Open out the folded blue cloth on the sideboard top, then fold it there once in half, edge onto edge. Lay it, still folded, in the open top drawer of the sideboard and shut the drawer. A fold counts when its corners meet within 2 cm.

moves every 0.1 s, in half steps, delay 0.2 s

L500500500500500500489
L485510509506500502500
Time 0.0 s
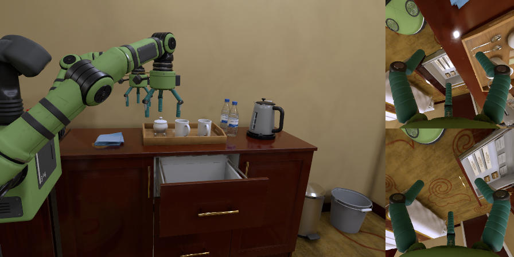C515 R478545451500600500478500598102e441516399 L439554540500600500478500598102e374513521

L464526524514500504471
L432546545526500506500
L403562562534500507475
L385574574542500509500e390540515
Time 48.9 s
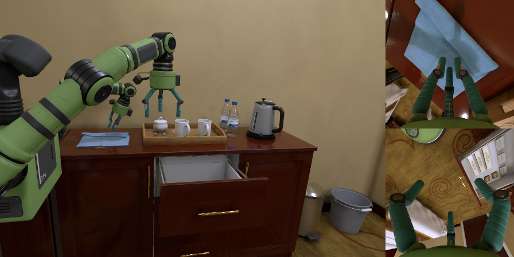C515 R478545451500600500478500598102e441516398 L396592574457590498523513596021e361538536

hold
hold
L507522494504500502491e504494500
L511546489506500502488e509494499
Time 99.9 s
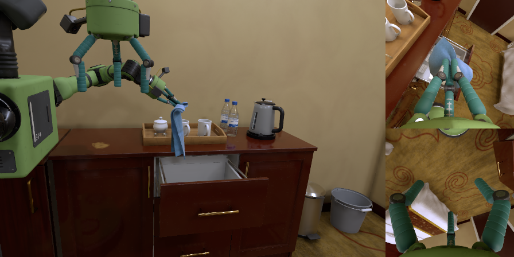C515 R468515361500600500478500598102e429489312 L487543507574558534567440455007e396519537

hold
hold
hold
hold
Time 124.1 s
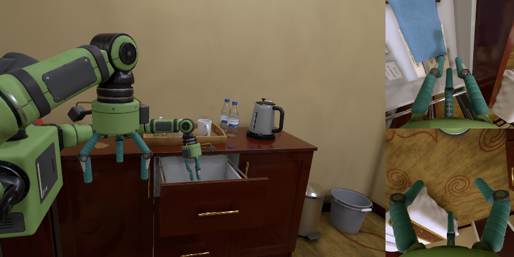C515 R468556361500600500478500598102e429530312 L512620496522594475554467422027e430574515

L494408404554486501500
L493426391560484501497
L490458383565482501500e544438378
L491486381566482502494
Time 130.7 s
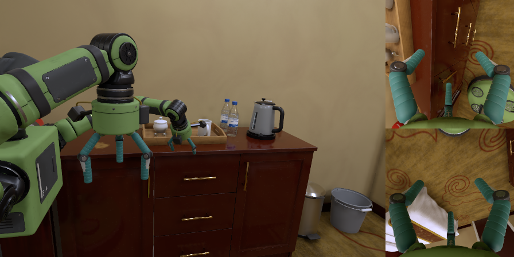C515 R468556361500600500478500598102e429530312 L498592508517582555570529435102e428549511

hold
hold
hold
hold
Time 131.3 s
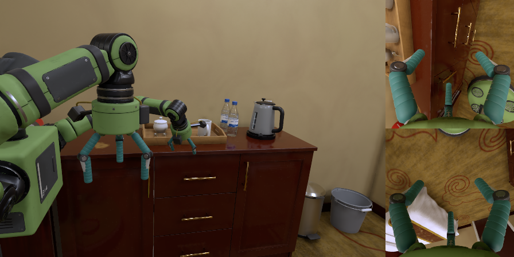C515 R468556361500600500478500598102e429530312 L498592508517582555570529435102e428549511

done
